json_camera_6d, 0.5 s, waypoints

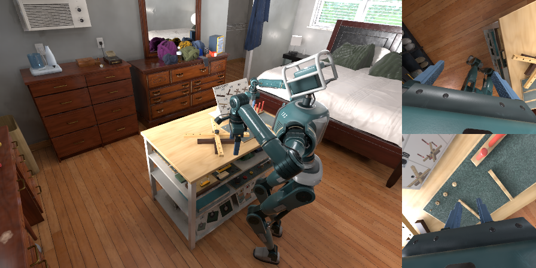R 404 -226 1840, -3 84 55, 99 -4 11, 34. L 148 46 1010, -2 83 55, -3 -55 83, 110. Base. Camera 978, 3 -83 -55
{"right": {"position": [0.404, -0.226, 1.840], "rotation": [-0.110, -0.548, 0.829, 0.994, -0.039, 0.107], "gripper": 0.034}, "left": {"position": [0.148, 0.046, 1.010], "rotation": [-0.999, -0.005, -0.035, -0.026, -0.553, 0.833], "gripper": 0.110}, "base": [0.000, 0.000, 0.000]}

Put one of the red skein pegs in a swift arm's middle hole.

{"right": {"position": [0.531, -0.310, 1.968], "rotation": [-0.132, -0.551, 0.824, 0.991, -0.056, 0.122], "gripper": 0.034}, "left": {"position": [0.148, 0.046, 1.010], "rotation": [-0.999, -0.005, -0.035, -0.026, -0.553, 0.833], "gripper": 0.110}, "base": [0.000, 0.000, 0.000]}
